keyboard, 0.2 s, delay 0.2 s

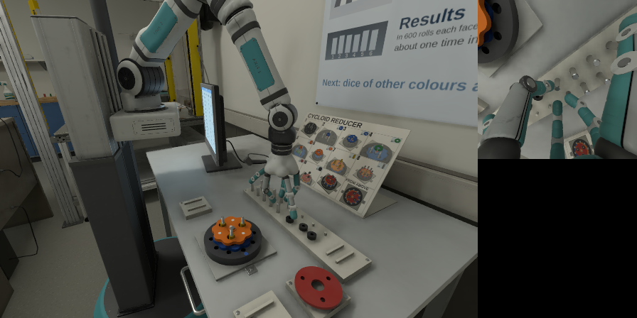R 117 362 585, 0 100 0, 90 0 44, 26, tips 0 -21 147, 113 -37 129, 12 17 146, -12 17 147, -113 -37 129. Base. Camera 436, -1 37 93, 100 3 0

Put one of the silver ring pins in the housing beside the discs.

> a2 f5 s1
